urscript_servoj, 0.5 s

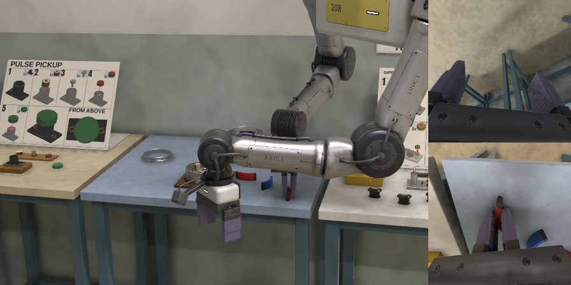R joints -38 23 -22 121 3 -77 -27, 116 -217 29, 0 0 -100, 85 -53 0, 10. L joints 17 -7 -32 79 3 -96 33, 449 0 81, 0 0 -100, 0 -100 0, 94. Torso joints 538. Camera 1120 1227 710, -46 -84 -30, -87 49 -3
servoj([-0.6683, 0.4080, -0.3786, 2.1119, 0.0587, -1.3454, -0.4756]) # right
rq_move(228) # right
servoj([0.2919, -0.1173, -0.5532, 1.3731, 0.0562, -1.6819, 0.5679]) # left
rq_move(0) # left
set_torso([0.538])

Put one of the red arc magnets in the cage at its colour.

servoj([-0.6880, 0.4855, -0.2770, 2.2371, 0.1723, -1.4319, -0.4629]) # right
rq_move(254) # right
servoj([0.2931, -0.1191, -0.5534, 1.3706, 0.0559, -1.6808, 0.5685]) # left
